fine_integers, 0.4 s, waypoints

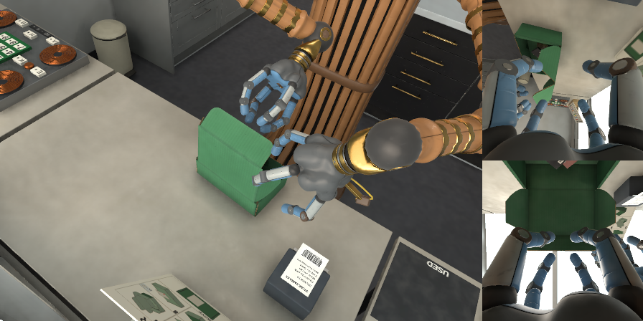R 633 7 258, 88 -7 -47, 39 68 62, 51, tips 0 -35 179, 35 0 179, 0 36 179, -36 0 179. L 764 163 264, -3 -54 -84, 60 66 -45, 110, tips 0 65 179, 64 0 179, 0 -65 178, -65 0 179. Base. Camera 1215 288 871, -56 -29 -78, -57 82 10
63251,697,25806,8724,18975,4314,5100,0,-3486,17935,3494,-9,17896,-1,3575,17900,-3605,-23,17897,76432,16323,26411,9274,27181,-8168,11029,0,6464,17899,6448,-13,17887,-10,-6525,17846,-6452,7,17883,0,0,0

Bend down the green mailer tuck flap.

62282,746,26348,8743,18936,4274,5156,0,-3496,17934,3508,-9,17892,15,3526,17886,-3526,-7,17896,76446,16271,26407,9272,27189,-8149,10998,0,6455,17896,6490,-21,17889,-149,-6435,17842,-6521,7,17881,-23,0,0
